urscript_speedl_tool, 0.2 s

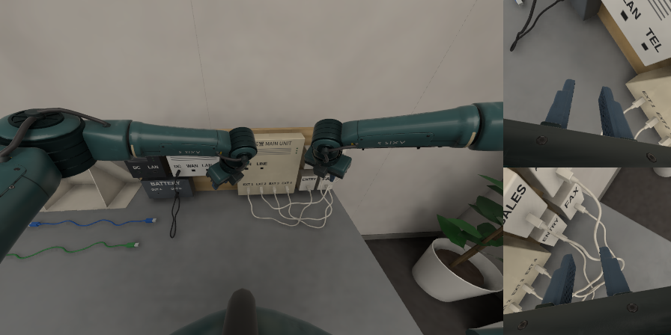R 242 344 422, 35 85 39, 74 0 -68, 31. L -100 361 404, -38 86 35, 67 -1 74, 31. Base. Camera 1336, 0 60 80, 100 0 0

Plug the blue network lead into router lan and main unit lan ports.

speedl(in_tool([-0.118, -0.121, -0.063, -0.37, 0.01, 0.59]), a=5) # right
rq_move(184) # right
speedl(in_tool([0.121, -0.142, 0.076, 0.35, 0.04, -0.58]), a=5) # left
rq_move(184) # left
set_base([0.000, 0.000, 0.00])
